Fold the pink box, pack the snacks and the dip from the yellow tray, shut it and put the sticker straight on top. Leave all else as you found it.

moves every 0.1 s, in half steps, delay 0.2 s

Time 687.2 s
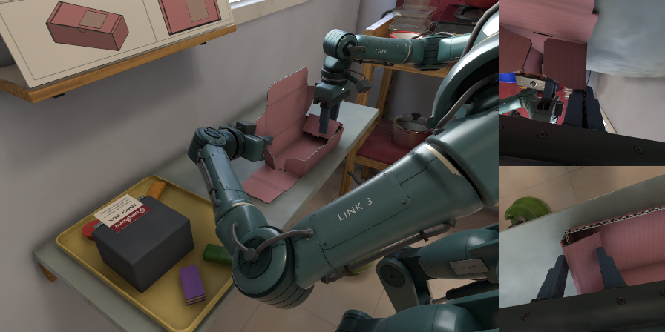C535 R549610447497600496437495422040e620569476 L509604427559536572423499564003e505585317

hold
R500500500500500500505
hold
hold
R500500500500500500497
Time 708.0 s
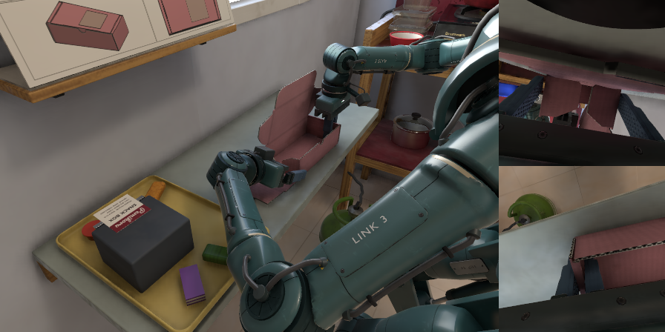C535 R551617448499600500439500421008e621571475 L517615414556544570422500563103e507586303

L497502503
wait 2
R504530499
R504526499
R502516499
R502508499
R502502499
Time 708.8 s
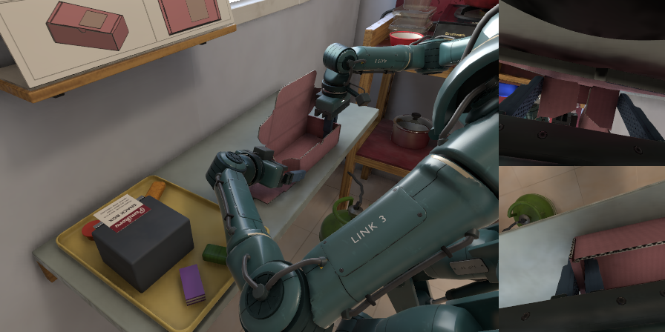C535 R551617448499600500439500421009e621571475 L517615414556544570422500563103e507586304

R502498499498500499504
hold
R500498500498498499515
hold
R500500500500498500505
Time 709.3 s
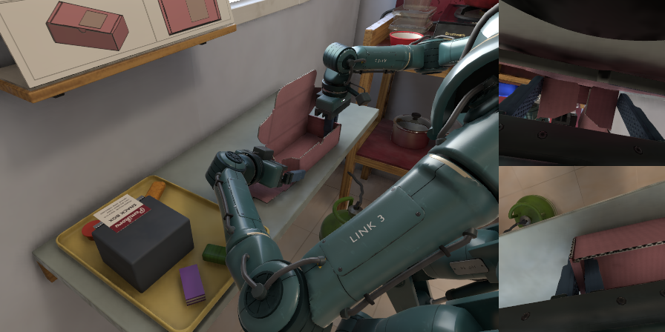C535 R551617448500600500438500422008e621571476 L517615415556544570422500563103e507586304

hold
R500500500
R501500498500500500497
hold
hold
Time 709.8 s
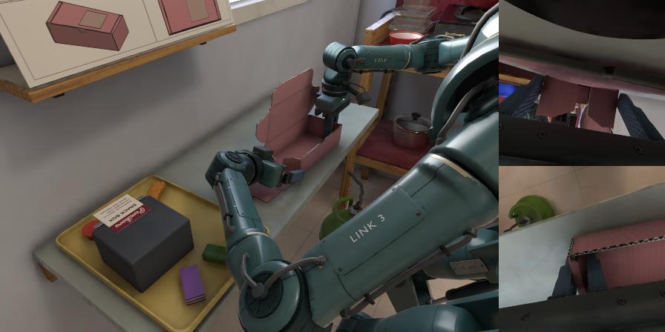C535 R551617448500600500439500421014e621571476 L516615415556544570422500563103e507586304

R500500500500500500503
R498496499
R498492499
R498488499
R501486498
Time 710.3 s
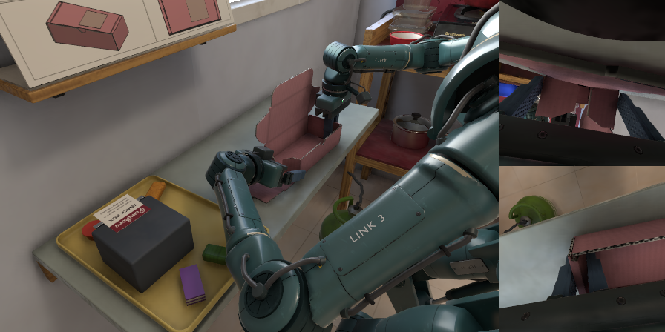C535 R551616448500600500438500421015e621570476 L516615415556544570422500563103e507586304

R499484498
R498484499
R498488499
R499492498
hold
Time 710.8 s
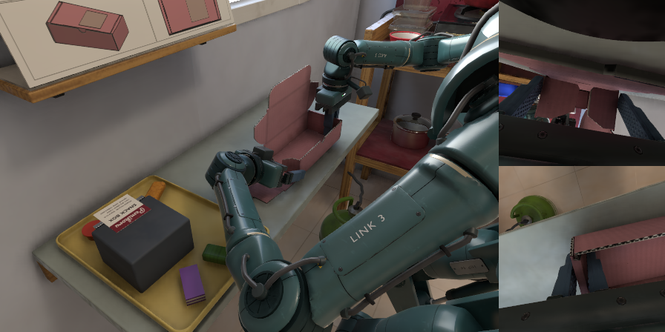C535 R551613447500600500438500421015e620569476 L516615414556544570422500563103e507586304

hold
hold
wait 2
R500504500
R500508500
R502514501501500502500
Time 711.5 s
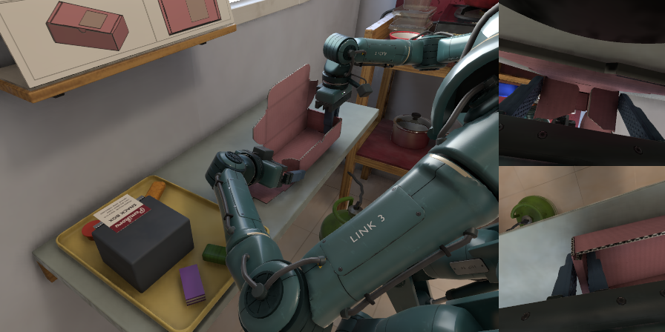C535 R551612447500600500438500421015e620569476 L516615414556544570422500563103e507586304

R502518501 L500500500500500500497
R501518502501500502500 L500500500500500500508
R501516502501500502497 L500500500500500500492
R501512502503500503503
R501508502503500503497 L500500500500500500490
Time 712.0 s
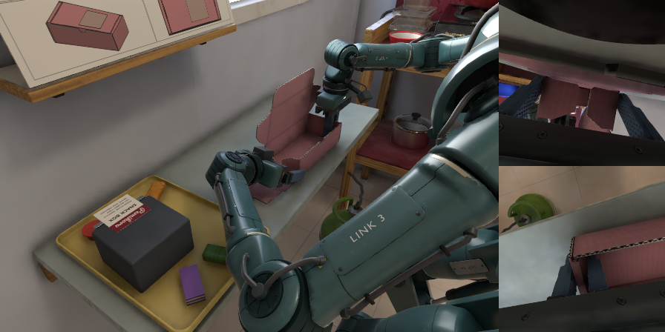C535 R551615447498600501438499421014e621570476 L517615415556544570422500563101e507586304

L500500500500500500490
R499502502501500502500 L500500500500500500490
R498500501503500505500
R498500501505500506500
R494500505506500506500 L500500500
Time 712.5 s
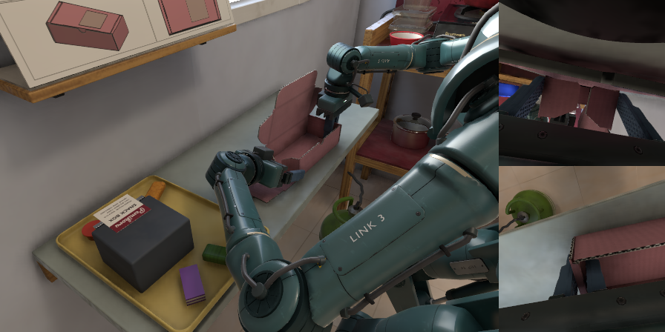C535 R551617448496600502438499421012e623571476 L517615415556544570422500563099e507586304

R494498506508500509500
R491498508507500511505
R489498509509500511500e507506498
R486500510511500512500
R486500510510500514497
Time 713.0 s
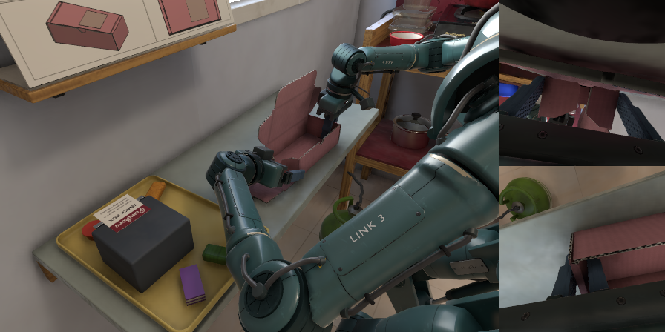C535 R549617449488599509438499421017e624570476 L517615415556544570422500562099e507586304

R488500511510500514500
R488498511512500514500
R488498511512500514500
R488498511512500516500
R486498510512500516500
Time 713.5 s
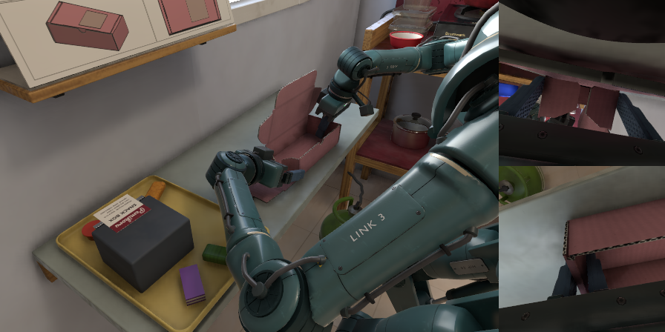C535 R546616452476595519439500421014e626571476 L517615415556544570422500562099e507586304

R486498510514500517500
R489498509514500517500
R491498508512500514500
R491496508512500514500
R492496506510500514503
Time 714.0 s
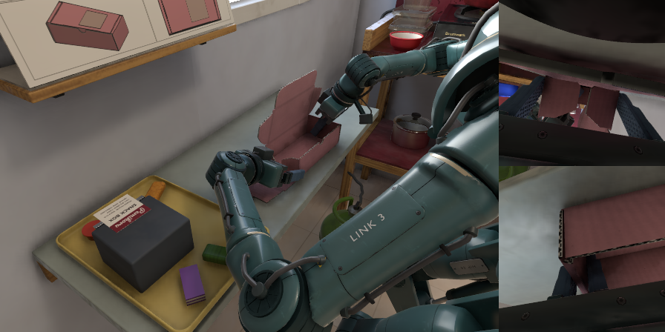C535 R543616454462588529439500421014e629572476 L517615415556544570422500563099e507586304

R494498505510500514500
R495498503510500514496
R497496503511500512500
R497496503509500511500
R495496503506500508497
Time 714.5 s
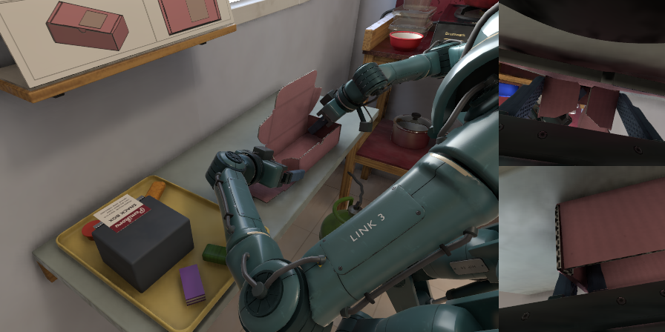C535 R541615456453580537438500421013e631574476 L517615415556544570422500563099e507586304

R498498501505500506500 L502502499500500500500
L502502499
R498498499
R498498499499500502500
hold
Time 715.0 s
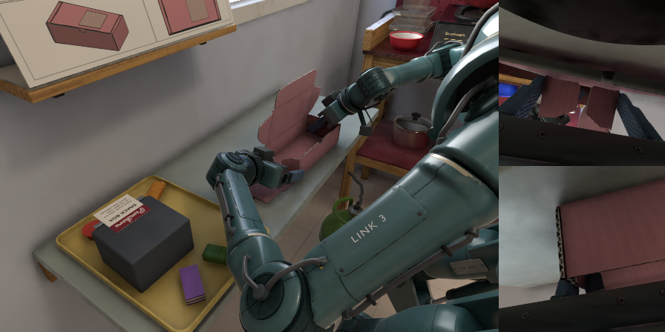C535 R541614456448575541438501421009e632575476 L516615414555544571421499562099e507586303

R498498499499500502504
hold
hold
R502502501499500502497
hold
R500500500500500500497
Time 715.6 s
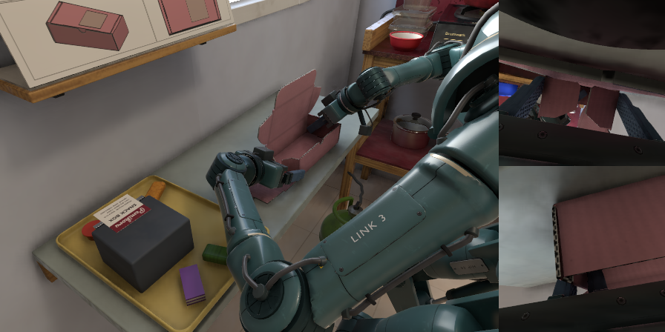C535 R540614456448575541438500421013e632574476 L517615414556544570422500562099e507586303

hold
hold
L500500500
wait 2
R501502498500500500504 L500500500500502500509
hold
R500504500 L500500500500500500514
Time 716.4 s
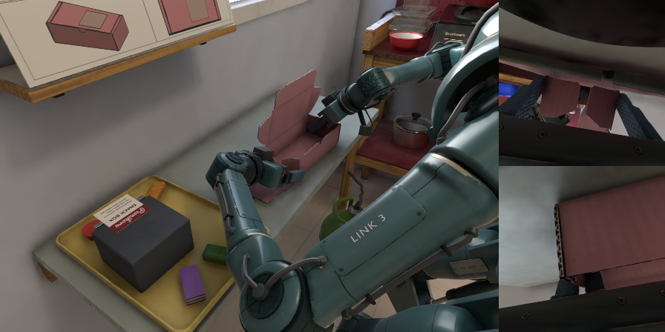C535 R540614456448574542438500422009e632575476 L516615414556544570422500562099e507586303

R499506502500500500497
R499506502 L500500500500500500491
R500508500
R500508500
R500508500
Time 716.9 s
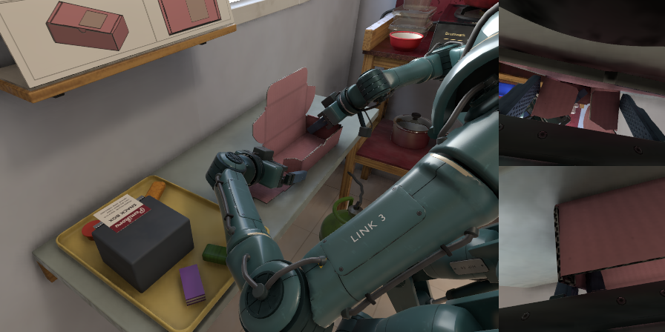C535 R540615456448574542438500422010e632575476 L517615414556544570422500562107e507586304

R500508500
R500510500
R502512501
R502514501
R501518502
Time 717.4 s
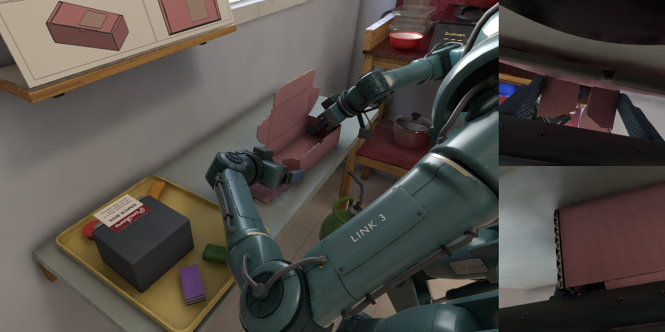C535 R540616456448574542438500422011e632575475 L517615414556544570422500562101e507586304

R499520502500500500500
R499522502
R499522502
R499524502
R499526502
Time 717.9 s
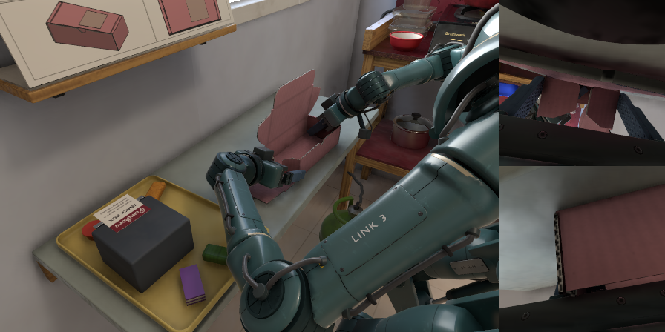C535 R540616456448575541438500421011e632575475 L517615414556544570422500562101e507586304

hold
R499528502
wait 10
L499500502
hold
hold
R499526502504500501500
R499524502503500503500e502502499
R498522501505500506500e493484508
R497518503508500507500e487468515
R497516503508500507500e483460516
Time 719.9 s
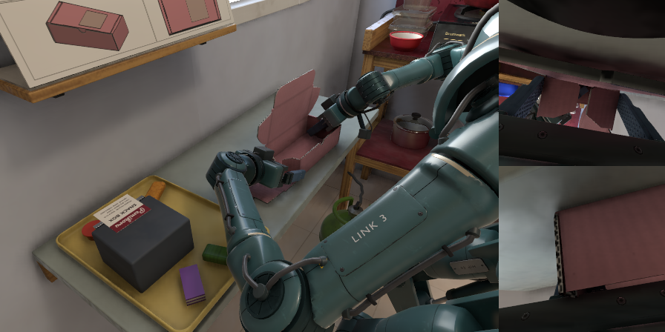C535 R540617456447575541438499421011e632575476 L517615414556544570422500562101e507586304

R497516503508500509500e483458514
R499516504e487470509
R499516504506500506497
Re496502499
R499518504505500504496
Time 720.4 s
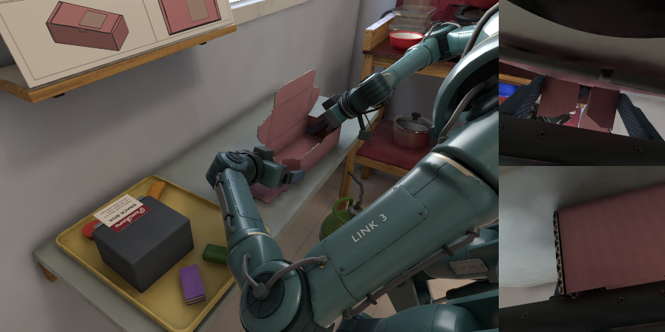C535 R540616456445572542438499421011e628563480 L517615414556544570422500562101e507585304

R499518504505500504504
R499518504505500504490 L499500502
R499518502505500506500
hold
hold
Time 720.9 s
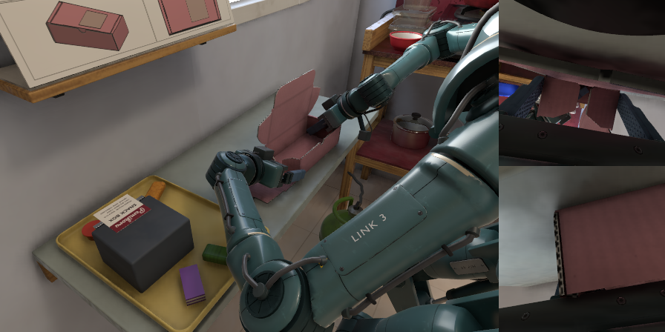C535 R540616457445572543438500421009e627562480 L517615414556544570422500563101e507585304

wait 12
R499518502505500506508
hold
hold
hold
R499518502503500503508
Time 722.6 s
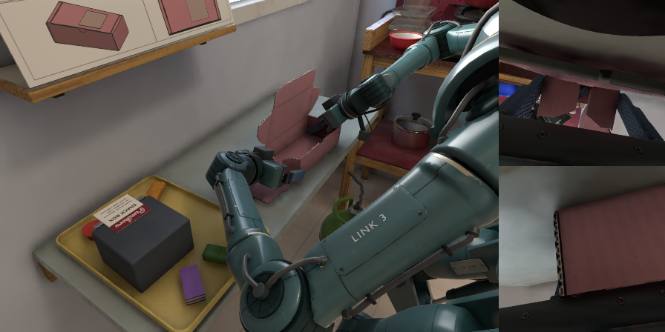C535 R540616457445571543438500421009e627562480 L517615414556544570422500563101e507585304

hold
R499518502505500506500e496500499
Re491490501
R498518501506500508500e485484502
Re480478502
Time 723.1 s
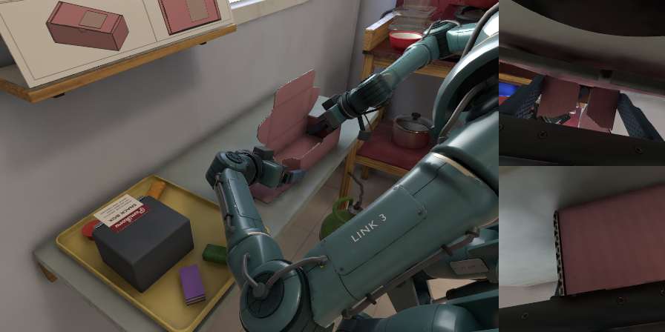C535 R540616457445572543438500421010e627561481 L517615414556544570422500563101e507585304

R496518501508500509500e472470502
R498520501508500509500e469466499
R498520501507500511500e466466496
R497520503507500511500e464468493
R497522503e465474491
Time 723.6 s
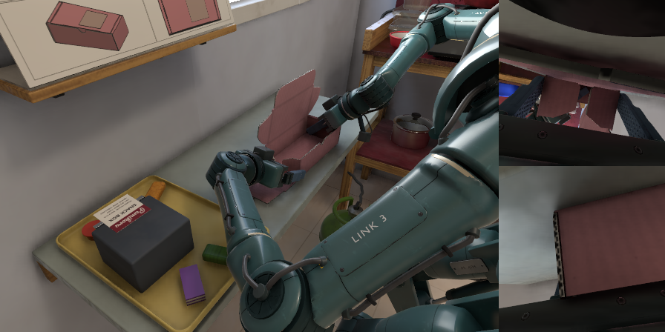C535 R540616457444570544438500421010e621550482 L517615414556544570422500563101e507585304

R496524505507500511500e466480490
Re470492489
R498524506508500509500
Re483518493
R499524504508502509500
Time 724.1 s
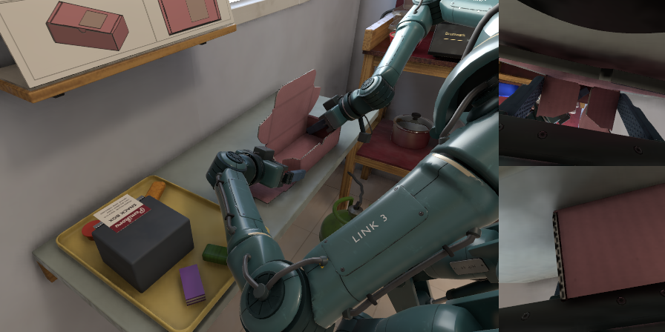C535 R540615457442568545439500421010e614538480 L517615414556544570422500562101e507585304

hold
hold
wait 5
R499520504506500508490
R497516503505500506505
R498510501503500503500
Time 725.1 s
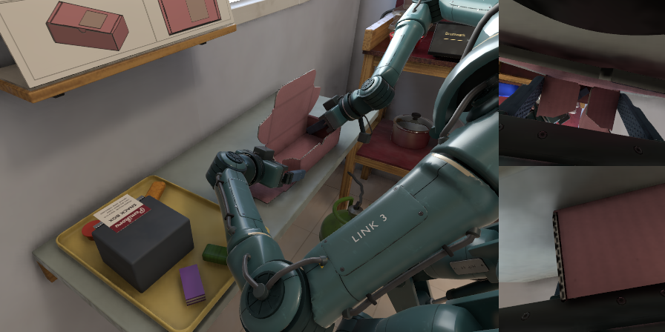C535 R540615457442568545439500421010e613537480 L517615414556544570422500563101e507586304

R498504499503500503490
R496498501501500502500
R496496501501500502514
R496494499501500502504
hold
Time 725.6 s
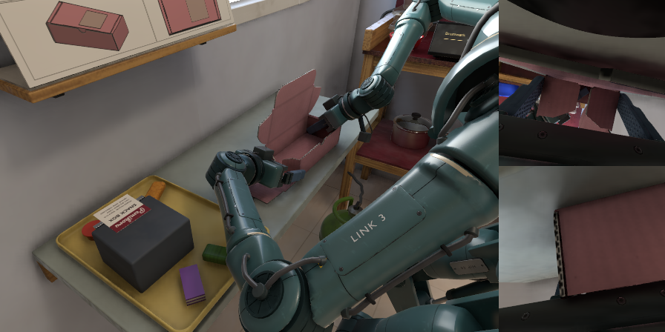C535 R540615457443569545439500421009e613537480 L517615414556544570422500563101e507586304

R500498500499500502495
R500498500500500500504
R501496498499500498500
R503496497495500494500
R507498496491500489500
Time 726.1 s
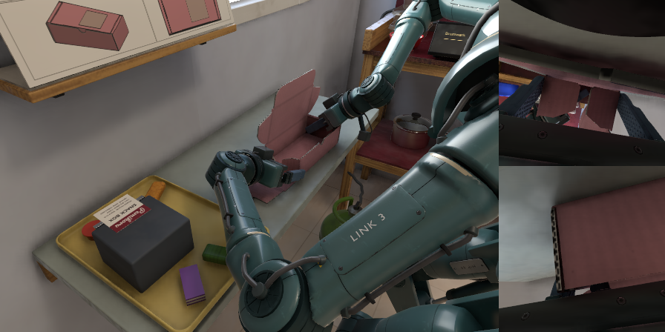C535 R539614457443568545439500421017e614536480 L517615414556544570422500563101e507585304

R510498495488500486500e502472499
R511498493485500481500
R514498490484500478504
R514496490482500478500
R513496491482500478500
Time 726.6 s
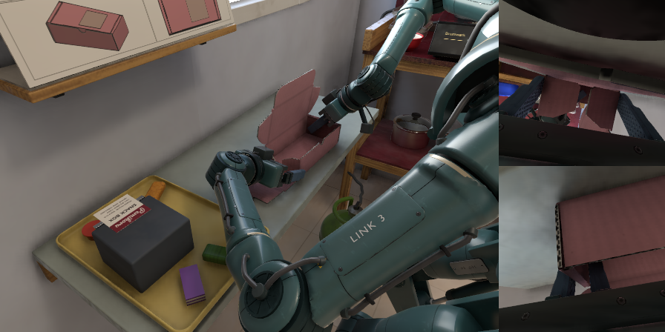C535 R541613455451578538439500421017e614531480 L517615414556544570422500563101e507586304

R511496491483500480500
R511498491487500481500
R511500493490500486500
R506498495494500492500
R502500499497500495503
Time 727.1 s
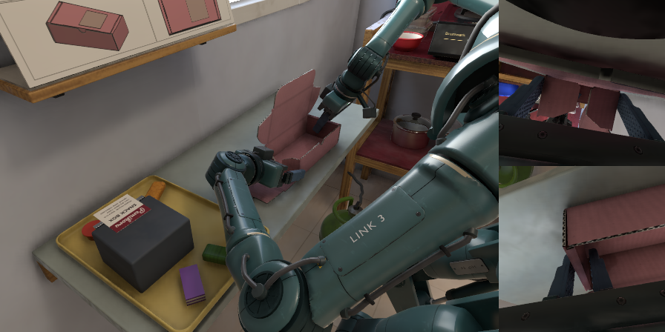C535 R545612453467591526439500421021e615525479 L517615414556544570422500563101e507586304

hold
R500500500500500500495
hold
hold
hold
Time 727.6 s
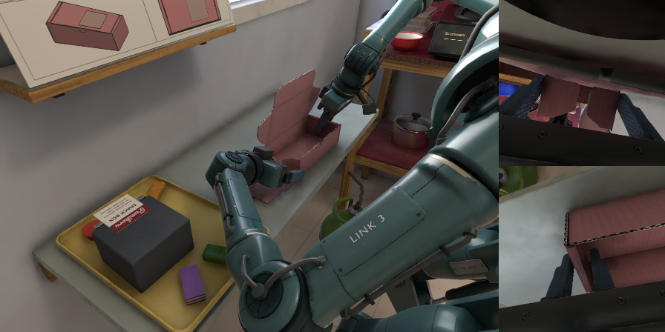C535 R545612452471593523439500421024e615525479 L517615414556544570422500563101e507586304

hold
hold
R500502500500500500495
hold
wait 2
R500500500500500500493
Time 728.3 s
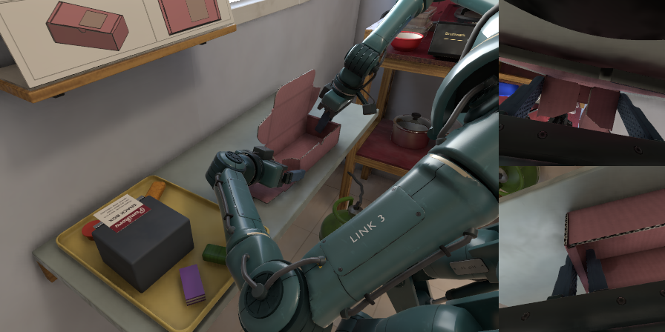C535 R546612452470593523439500421014e615525479 L517615414556544570422500563101e507586304

hold
hold
hold
R500500500500500500495 L500500500500500500503
R500500500500500500495
L500500500500500500506
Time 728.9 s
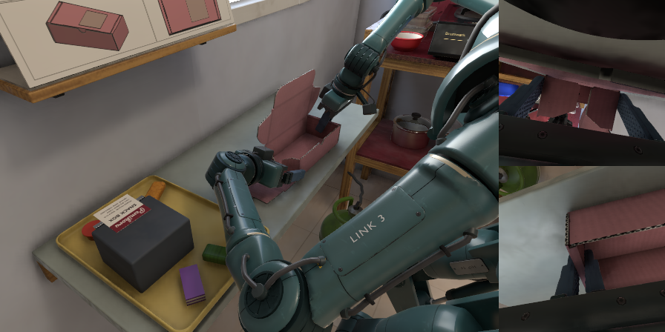C535 R546612452470593523438500421009e615525479 L517615414556544570422500563101e507586304

L500498500
L497496497
L495496494
L493498489
L488496486
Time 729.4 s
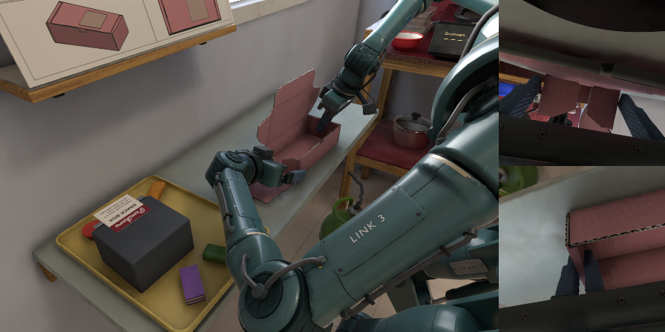C535 R546612452470593523438500421009e615525479 L516615414556544570422500563107e507586303

L485494481499500502490
L484494478
L487494481499500502483
L491496489498500501500
L495498494498500501481
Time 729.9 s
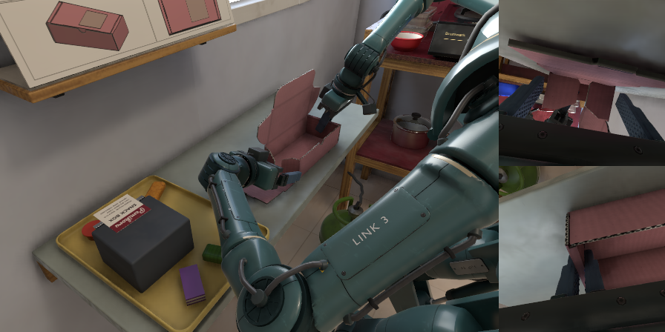C535 R546612452470593523438500421009e615525479 L513613410556545570422500563097e507584300

L498498499
L500498500500500500468
hold
L500500500498500501474
L499500502
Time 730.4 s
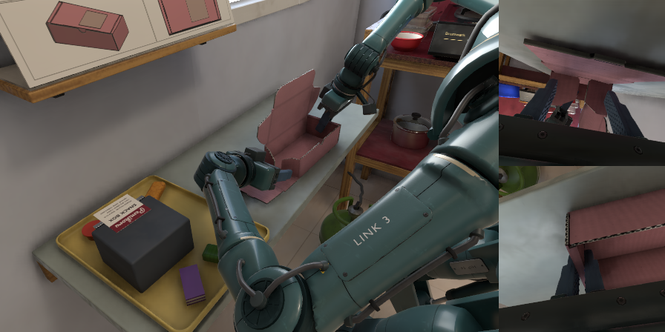C535 R546612452470593523438500421009e615525479 L512612409555546569422500562062e506583299

L503498505500500500487
L508500509500500500500
L511500512500500500497
L512498514
L512498514
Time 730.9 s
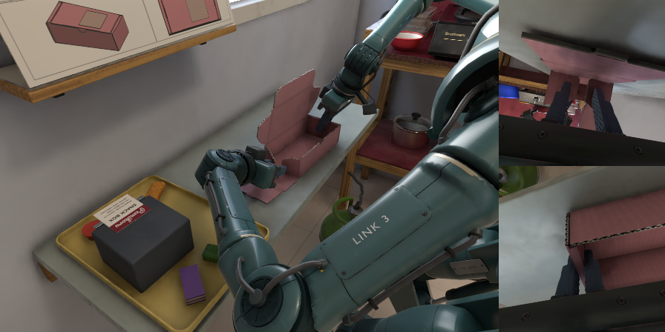C535 R546612452470593523438500421009e615525479 L513612409555547569422500562031e506583300

L510500514
L510500514
L510502514
L510502514500500500504
L509502511
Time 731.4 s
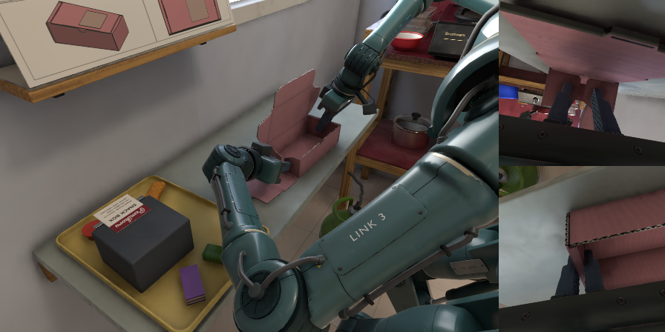C535 R546612452471593523438500421009e615525479 L515612413555547569422500563028e506584302

L505500510500500500509
L506500508
L504500507500500500507
L506498508
L504498507500500500509
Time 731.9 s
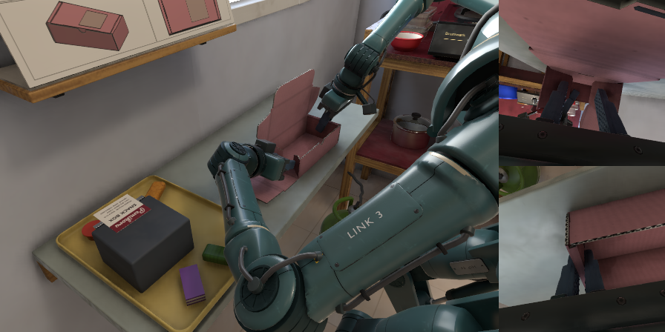C535 R546612452471593523438500421009e615525479 L517612416555547569422500563038e506585305

L505500506
L503500505500500500504
L503500505
hold
hold
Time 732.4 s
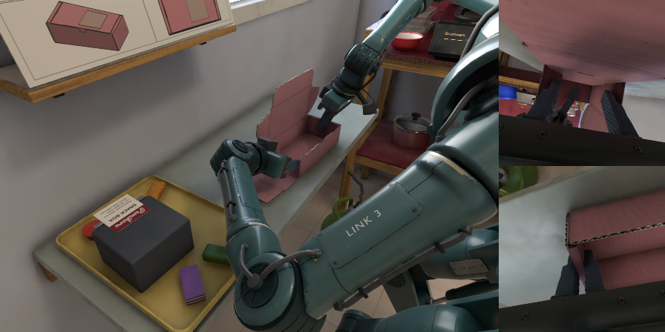C535 R546612452471593523438500421009e615525479 L518612417555547569422500563057e506585306

L502500501
hold
hold
hold
L499500502500500500506
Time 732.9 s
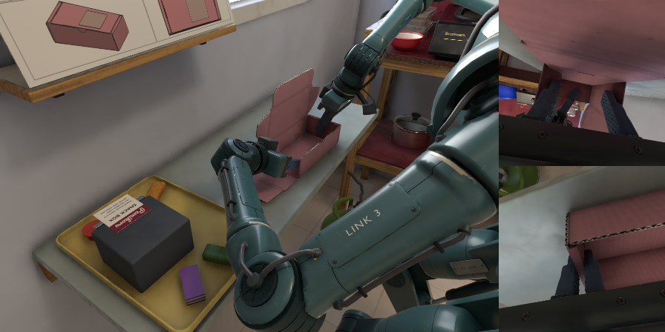C535 R546612452471593523438500421009e615525479 L519612418555547569422500563058e506585306

hold
hold
L500500500500500500497
hold
hold
